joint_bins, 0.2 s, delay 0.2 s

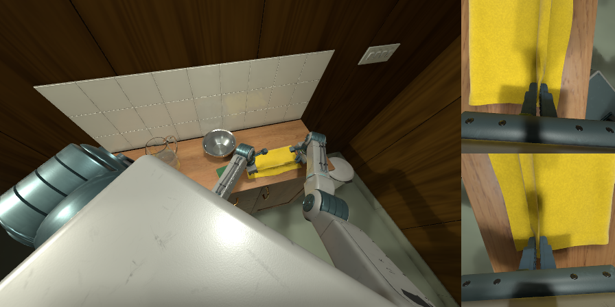R joints 43 -14 35 -8 -76 -123, 715 -51 827, 6 6 -100, 72 69 8, 6. L joints 4 -8 95 4 -87 -46, 523 141 828, 21 -21 -96, -72 -70 0, 5. Torso joints 895. Camera 116 37 1594, 48 29 -83, 52 -85 0

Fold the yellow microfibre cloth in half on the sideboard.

125 127 139 128 123 127 11 130 129 131 129 123 129 10 128
